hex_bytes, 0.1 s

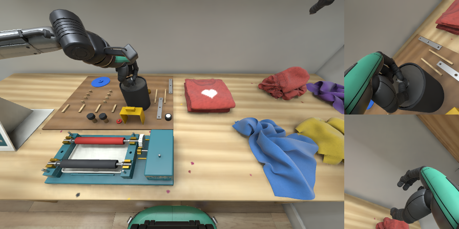R 323 21 370, 9 87 49, 16 -50 85, 48, tips 15 15 125, 24 78 126, 6 79 126, -10 40 66, -21 39 59. L -149 252 375, -2 99 12, -26 12 -96, 0, tips 17 -35 106, 19 -54 108, 7 -45 63, -10 -43 56, -22 -42 51. Base. Head 0 34. Camera 374, 0 76 65, 100 0 0

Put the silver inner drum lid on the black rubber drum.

8008008008008008007FD8008008008008008008008008008008008008008008008027F47CD800800800F297FE83480C7F37E17FF800800800800800800800800800800800800800800
